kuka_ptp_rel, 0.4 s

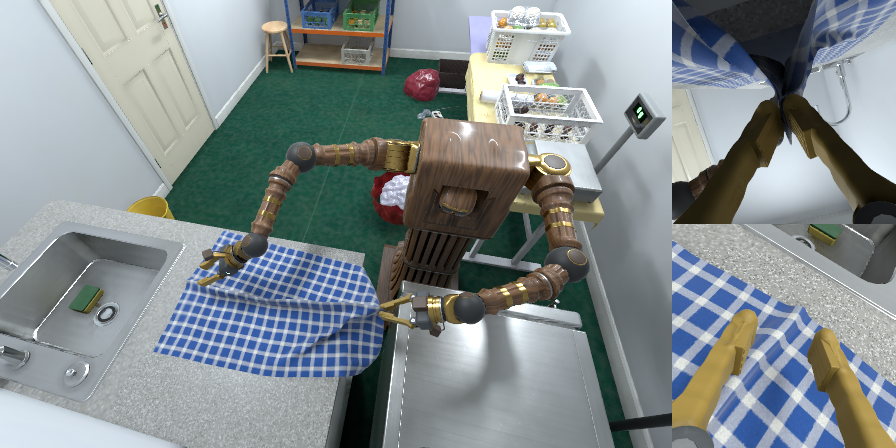R joints 127 60 26 67 -126 -54 -86, 543 -738 980, 33 -79 -52, -92 -39 0, 41. L joints 88 6 92 67 128 34 130, 551 -190 997, 8 -91 -41, 100 7 4, 3. Torso joints 332. Camera 876 -214 1796, -58 -17 -79, -23 97 -4

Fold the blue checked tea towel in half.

R: PTP_REL {A1 -8.99, A2 -3.75, A3 0.28, A4 -8.65, A5 3.26, A6 4.05, A7 2.85}
R: GRIP(40.9)
L: PTP_REL {A1 0.07, A2 0.08, A3 -0.07, A4 0.21, A5 -0.05, A6 -0.12, A7 0.13}
L: GRIP(0.0)
